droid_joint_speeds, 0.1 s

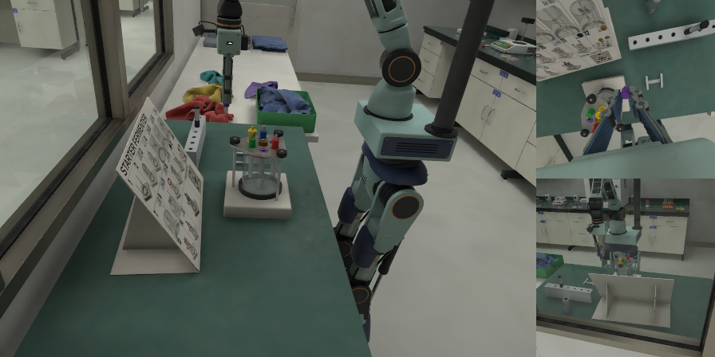R joints 12 25 23 96 -11 61 9, 524 48 278, 1 0 -100, 9 -100 0, 18. Torso joints 458. Base. Camera 478 1139 642, -7 -86 -50, -100 4 8

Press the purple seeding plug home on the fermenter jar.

[-0.28, -0.30, 0.11, 0.26, 0.09, 0.03, 0.37, 1.00, 0.000, 0.000, 0.000, 0.00]
